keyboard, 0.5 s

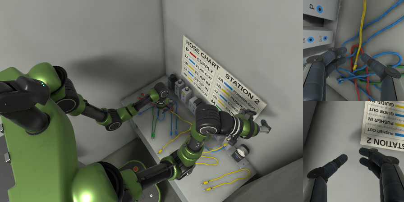R 317 659 307, 69 57 45, -65 21 73, 24, tips 0 -21 145, 12 20 147, -12 20 147. L 7 1183 673, 38 89 25, -64 45 -62, 27, tips 0 23 145, 12 -22 147, -12 -21 146. Base. Camera 1277, -8 85 52, 100 10 0

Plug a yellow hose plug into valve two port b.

L> d64 f1 s77 k4 q7 j1 z6 thumb 0 3 0 index 0 -3 0 middle 0 -2 0
